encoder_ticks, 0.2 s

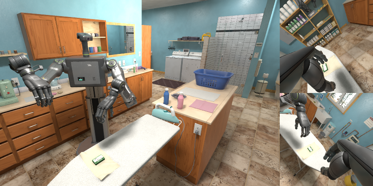R joints 78 11 62 44 -102 -29, 804 -44 1273, 5 -2 -100, 47 88 0, 26, tips 18 33 148, 25 78 149, 5 78 149, -15 78 145, -33 81 130. L joints 41 28 101 53 -103 -17, 683 255 1089, 1 0 -100, -67 74 -1, 78, tips 18 -7 148, 25 -103 149, 5 -104 149, -15 -104 144, -33 -107 130. Torso joints 817. Camera 1574 435 1611, -93 6 -36, 7 100 -1
2933,2174,2750,2548,883,1713,26,18,33,148,25,78,149,5,78,149,-15,78,145,-33,81,130,2520,2361,3199,2653,880,1854,78,18,-7,148,25,-103,149,5,-104,149,-15,-104,144,-33,-107,130,817

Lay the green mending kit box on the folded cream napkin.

2933,2174,2749,2547,884,1712,26,18,34,148,25,78,149,5,78,149,-15,79,145,-33,81,130,2521,2367,3205,2666,871,1865,79,18,-8,148,25,-103,149,5,-104,149,-15,-104,144,-32,-106,130,817
